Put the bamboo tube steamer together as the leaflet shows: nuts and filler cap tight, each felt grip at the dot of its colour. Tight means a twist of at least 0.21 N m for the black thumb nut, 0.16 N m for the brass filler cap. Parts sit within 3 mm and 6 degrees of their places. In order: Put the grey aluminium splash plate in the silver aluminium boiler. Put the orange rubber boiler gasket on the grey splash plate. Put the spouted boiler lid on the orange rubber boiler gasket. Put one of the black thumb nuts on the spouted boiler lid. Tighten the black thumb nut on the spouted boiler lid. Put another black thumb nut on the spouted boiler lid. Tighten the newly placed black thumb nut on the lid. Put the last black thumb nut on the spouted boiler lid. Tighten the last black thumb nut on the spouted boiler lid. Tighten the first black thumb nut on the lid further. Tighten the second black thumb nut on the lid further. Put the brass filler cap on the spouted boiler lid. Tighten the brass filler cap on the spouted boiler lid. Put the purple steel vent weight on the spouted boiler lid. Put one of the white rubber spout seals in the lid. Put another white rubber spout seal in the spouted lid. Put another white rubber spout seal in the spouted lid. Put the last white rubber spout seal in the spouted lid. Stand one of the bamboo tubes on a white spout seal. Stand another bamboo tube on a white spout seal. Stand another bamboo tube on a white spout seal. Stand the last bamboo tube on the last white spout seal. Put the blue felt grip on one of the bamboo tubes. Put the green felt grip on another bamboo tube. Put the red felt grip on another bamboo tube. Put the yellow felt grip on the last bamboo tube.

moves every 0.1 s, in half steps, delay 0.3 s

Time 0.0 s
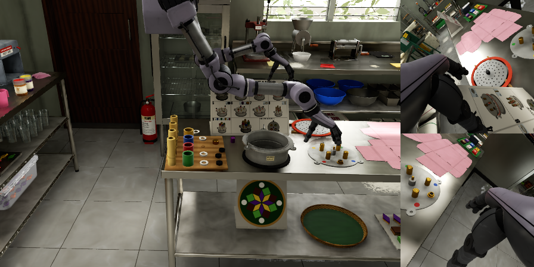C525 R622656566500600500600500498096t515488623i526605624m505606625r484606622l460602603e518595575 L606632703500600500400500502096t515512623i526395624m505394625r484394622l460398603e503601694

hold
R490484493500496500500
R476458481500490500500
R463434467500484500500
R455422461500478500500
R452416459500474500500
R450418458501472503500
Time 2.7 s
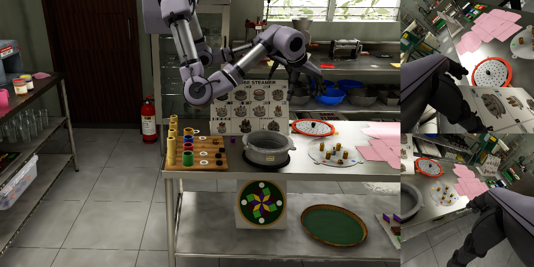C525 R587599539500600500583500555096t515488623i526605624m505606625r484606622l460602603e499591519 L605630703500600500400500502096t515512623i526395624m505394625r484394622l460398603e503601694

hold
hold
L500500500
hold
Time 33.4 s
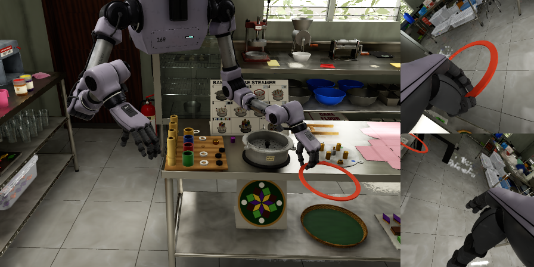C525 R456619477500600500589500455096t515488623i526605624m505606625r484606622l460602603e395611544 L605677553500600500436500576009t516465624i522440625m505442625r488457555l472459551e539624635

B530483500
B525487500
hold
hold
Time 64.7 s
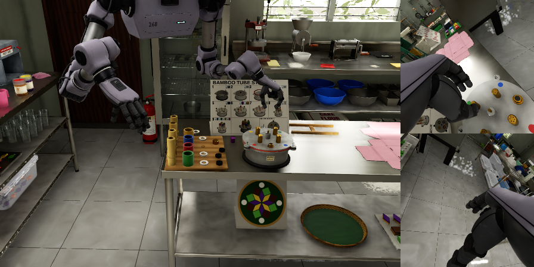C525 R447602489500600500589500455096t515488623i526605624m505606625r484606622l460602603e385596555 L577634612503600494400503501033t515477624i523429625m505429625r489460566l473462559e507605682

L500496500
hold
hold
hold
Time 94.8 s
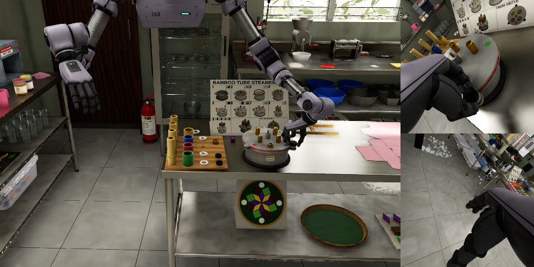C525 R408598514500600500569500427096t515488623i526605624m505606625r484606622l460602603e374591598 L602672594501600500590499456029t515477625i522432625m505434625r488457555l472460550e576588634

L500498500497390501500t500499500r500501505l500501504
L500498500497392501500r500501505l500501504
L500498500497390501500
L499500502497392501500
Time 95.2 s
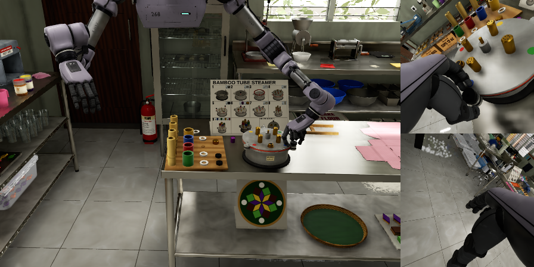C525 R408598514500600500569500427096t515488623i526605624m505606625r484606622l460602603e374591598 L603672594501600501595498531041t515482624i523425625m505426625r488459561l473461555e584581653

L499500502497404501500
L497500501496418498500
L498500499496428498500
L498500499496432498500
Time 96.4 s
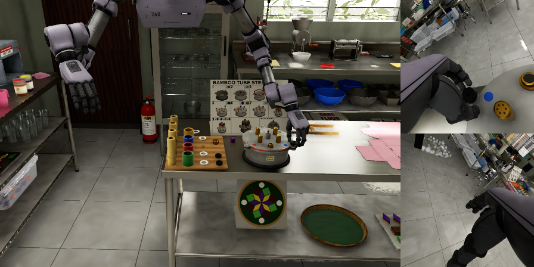C525 R408598514500600500569500427096t515488623i526605624m505606625r484606622l460602603e374591598 L602672594499600501446499584040t515481624i523425625m505426625r489460566l473462559e564586681

L501500498501390498500
L501500498501392498500
L498498499501390498500
L498498499501392498500
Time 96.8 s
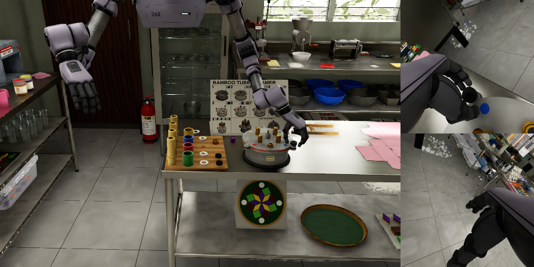C525 R408598514500600500569500427096t515488623i526605624m505606625r484606622l460602603e374591598 L602672594499600500407499537040t515481624i523425625m505426625r489460566l473462559e555593676

L501498498503390499500
L501498498502390501500
L499498497502392501500
L500498500502392501500
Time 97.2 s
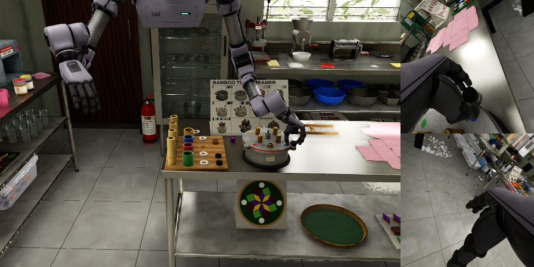C525 R408598514500600500569500427096t515488623i526605624m505606625r484606622l460602603e374591598 L602672594500600499412499453040t515481624i523425625m505426625r489460566l473462559e549602653

L501498498504392502500
L500496500504418502500
L500496500503458499500
hold
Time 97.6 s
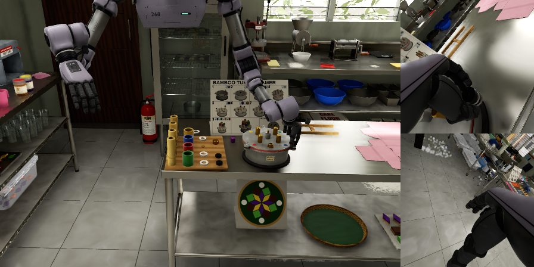C525 R408598514500600500569500427096t515488623i526605624m505606625r484606622l460602603e374591598 L602672594500600498470498405040t515481624i523425625m505426625r489460566l473462559e556600635

hold
hold
L500500500501502503500t500497500i500503500m500503500
L500500500499504502500t500493500i499507500m500504500
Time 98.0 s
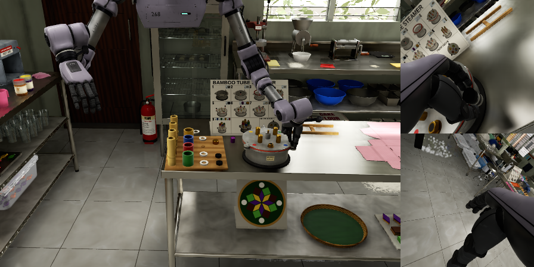C525 R408598514500600500569500427096t515488623i526605624m505606625r484606622l460602603e374591598 L602672594501600500497500400040t515481624i523425625m505426625r489460566l473462559e558598632

L500500500500506500500t500496500i500505500
L500500500500512500500t500496500i500505500m500504500
L500502500500546500500t500497500i500504500m500504500
L500502500500584500500m500504500
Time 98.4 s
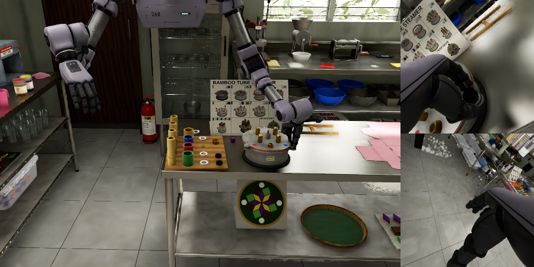C525 R408598514500600500569500427096t515488623i526605624m505606625r484606622l460602603e374591598 L602672594500600499496499400032t515476624i523430625m505429625r489460566l473462559e558598632

L496502503500606500500t500497500i500501500m500503500
L499500502498608499500t500492498i500504499m500503499r500500499
L500500500499610497500t501483495i499509497m500506497r500500497l500500497
L501500498499610497500t501480494i499512497m500508497
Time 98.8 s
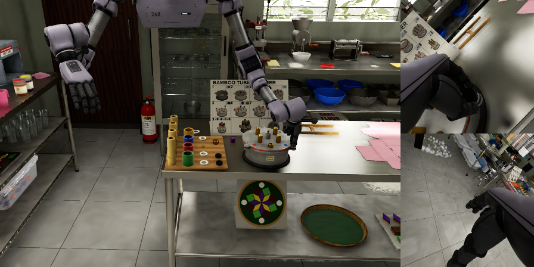C525 R408598514500600500569500427096t515488623i526605624m505606625r484606622l460602603e374591598 L602672594499600500457500410026t516474624i522433626m505434625r489460566l473462559e552601641

L501498498498608499500t501482494i499510497m500507497r500500497
L503498499498608499500t501483495i499512497m500508498r500500497l500500498
L503498499498610499500t502484495i499511497m500507498l500500498
L501498498497608501500i499510497m500506498r500500497l500500498
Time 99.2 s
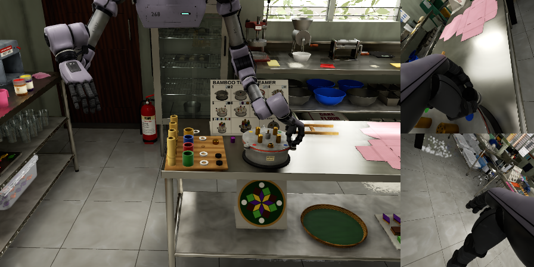C525 R408598514500600500569500427096t515488623i526605624m505606625r484606622l460602603e374591598 L602672594499600501406500467022t515472624i522433625m505435624r489460563l473462556e549600661

L500498500497608501500t502485496i499509498m500505498r500499497l500499498
L498498499497610501500t501486496i499508498l500499498
L498498499497596501500t501487497m500504499r500499497l500499498
L498498499499586502500t501488497l500499498
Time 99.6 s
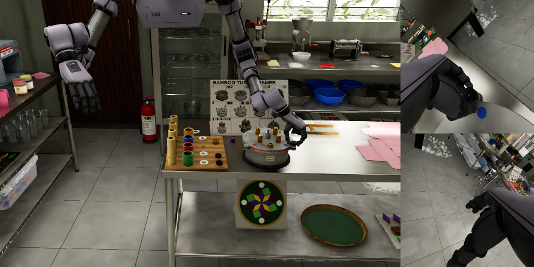C525 R408598514500600500569500427096t515488623i526605624m505606625r484606622l460602603e374591598 L603672594500600501410499543022t515472624i522434625m505436624r489459560l473462554e557591678

L498498499499580502500t501489497i499508498r500499498
L500500500499572502500l500499499
L500500500500568500500t501490497i499507498m500504498
L499500502500568500500t501490498r500499500
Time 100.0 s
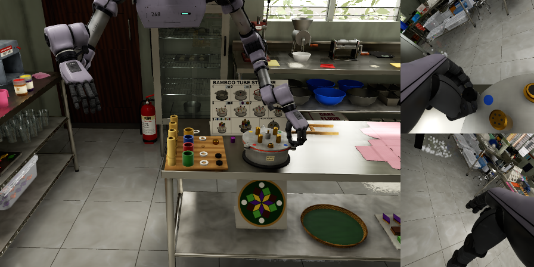C525 R408598514500600500569500427096t515488623i526605624m505606625r484606622l460602603e374591598 L603672594500600501457499590023t515472624i522434625m505435625r488458557l472461552e569582681

L499500502502568501500m500503499
L499498502501568503500t501488497m500504499
L499498502501570503500i499508498
L500500500502582501500
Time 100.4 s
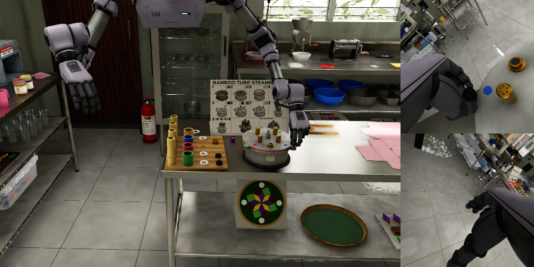C525 R408598514500600500569500427096t515488623i526605624m505606625r484606622l460602603e374591598 L603672594501600500506500600023t515472624i522434625m505435624r488457556l472460551e581575677

L498500499502598501500t501489497
L498498499501606503500
L497498501503608504500
L497500501504608502500
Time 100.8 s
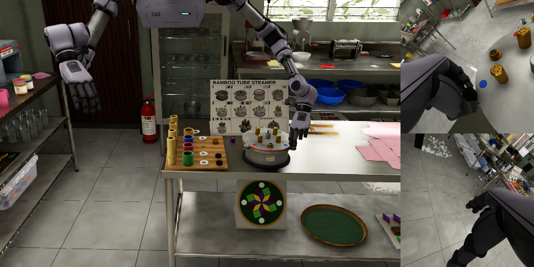C525 R408598514500600500569500427096t515488623i526605624m505606625r484606622l460602603e374591598 L603672594502600500550499587023t515472624i522433625m505435625r488457556l472460551e586573669

L497500501503610499500
L497500501503610499500
L497500501505610498500
L497500501505610498500t501489498i499507499m500503499
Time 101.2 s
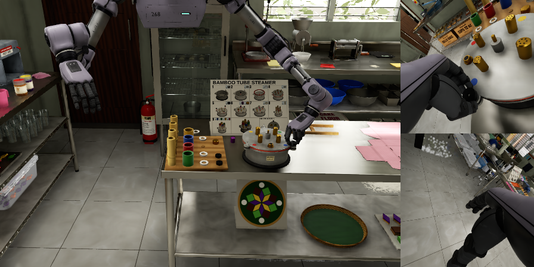C525 R408598514500600500569500427096t515488623i526605624m505606625r484606622l460602603e374591598 L603672594500600498598500518023t516472624i522434625m505435625r488457556l472460551e582584645

L497500501505604498500
L497498501505568498500
L497500501504528497500t500491498i500506498m500502499
L499500502503506499500t499492498i500505498m500501500
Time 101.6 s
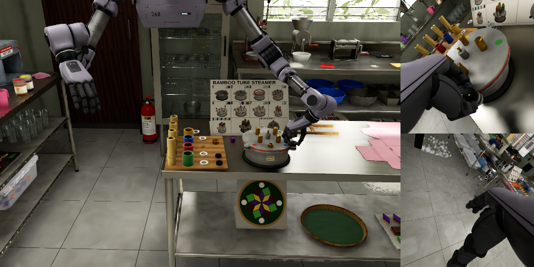C525 R408598514500600500569500427096t515488623i526605624m505606625r484606622l460602603e374591598 L603672594500600498588499452023t516473624i522434625m505436625r488457556l472460551e575589632

Lt499495499i500504499m500499500
Lt499497499i500503499r500501502l500501501
Lt500496499l500501502
Lr500501503
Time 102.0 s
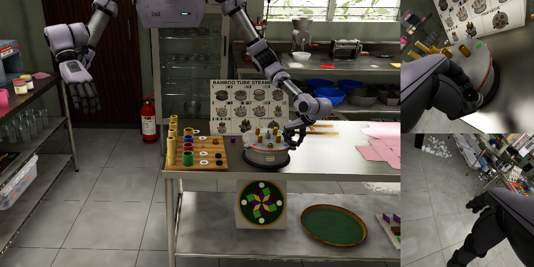C525 R408598514500600500569500427096t515488623i526605624m505606625r484606622l460602603e374591598 L603672594500600499569500427023t516473624i522434625m505435625r488457556l472460551e570591628

Lr500501502l500501502
L499500502t500494499m500501500
hold
hold
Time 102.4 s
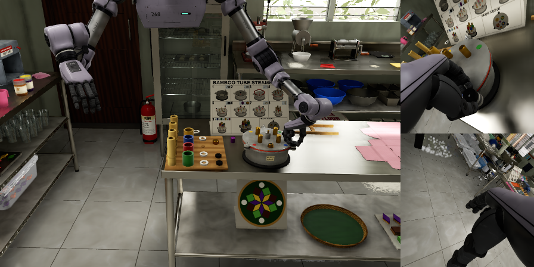C525 R408598514500600500569500427096t515488623i526605624m505606625r484606622l460602603e374591598 L603672594500600500569500428025t516474624i522434625m505435625r488458559l472461553e570591628

L501500503500498500500t500497499i500502500
L503502504500496500500t500499500i500501500m500499500
L504502502500494500500t500501500i500499500
L502500501500488500500m500499500
L500500500500454500500t501501500i500498500m500499500
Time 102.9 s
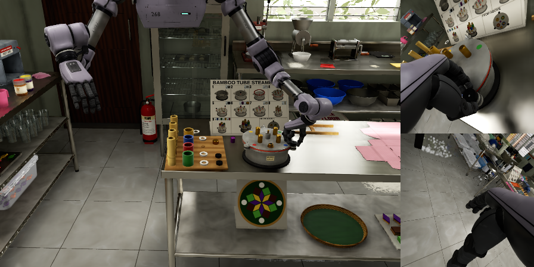C525 R408598514500600500569500427096t515488623i526605624m505606625r484606622l460602603e374591598 L603672594500600500570500428025t515475624i522434625m505435625r488459559l473462554e570591629

L501500503500416500500t501501500i500498500m500498500
L504498502500396500500t501504500i500495500m500495500
L502498501500390500500t500505500i501494500m500493500r500501503l500501502
L500500500497390501500r500501505l500501504
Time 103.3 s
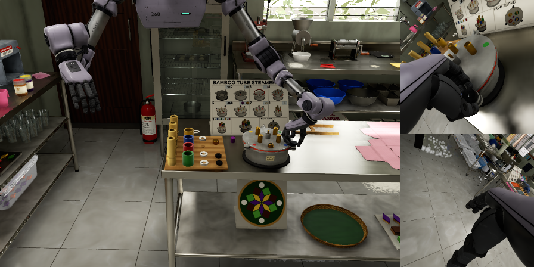C525 R408598514500600500569500427096t515488623i526605624m505606625r484606622l460602603e374591598 L603673594500600500589500454028t516476625i522432625m505433625r488459559l473462554e575589632

L500500500497392501500t499502500r500501505l500501504
L500498500497392501500i500499500m500498500l500500503
L498498499497390501500r500500502l500500502
L499500502497392501500
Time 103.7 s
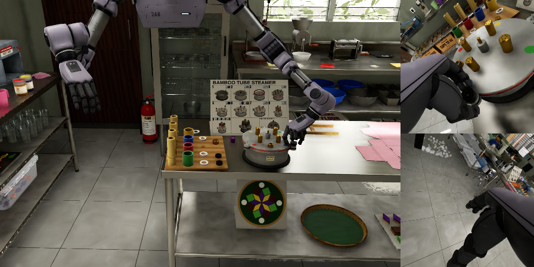C525 R408598514500600500569500427096t515488623i526605624m505606625r484606622l460602603e374591598 L603673594501600501596499529039t516481625i523426625m505427625r489460564l473463557e583582650

L499500502497392501500
L499500502497408501500
L498498499496424498500
L498498499496430498500
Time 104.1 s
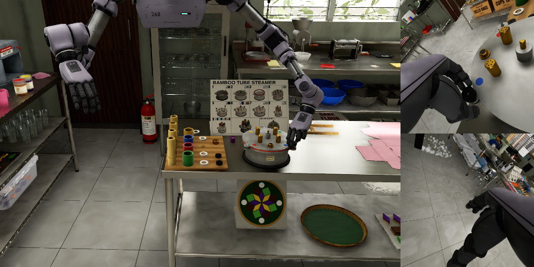C525 R408598514500600500569500427096t515488623i526605624m505606625r484606622l460602603e374591598 L603673595501600502556498583040t515481625i523426625m505425625r489460566l473463559e586575665

L496498498496434498500
L496500498498434499500
L497500496498436499500
L497500496496432498500
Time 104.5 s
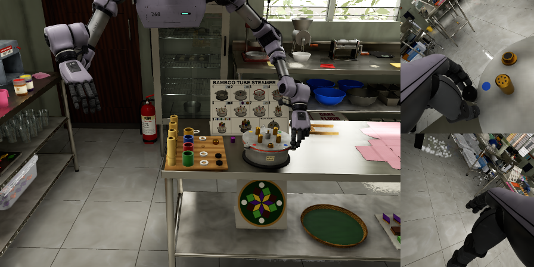C525 R408598514500600500569500427096t515488623i526605624m505606625r484606622l460602603e374591598 L603672595500600502503498600040t515481625i523426625m505425625r489460566l473463559e581574677

L499500497499424497500
L498502499499418497500
L500500496499410497500
L501500498499400497500
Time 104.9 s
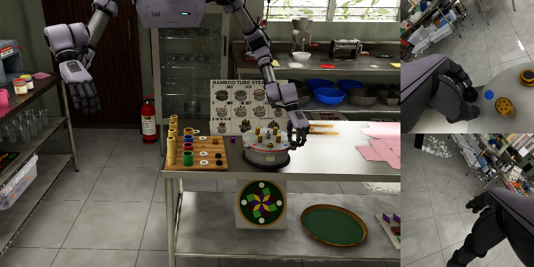C525 R408598514500600500569500427096t515488623i526605624m505606625r484606622l460602603e374591598 L603672595499600501456499590040t515481625i523426625m505425625r489460566l473463559e570582682

L499498497499392497500
L500500500501390498500
L501500498501390498500
L501498498501392498500
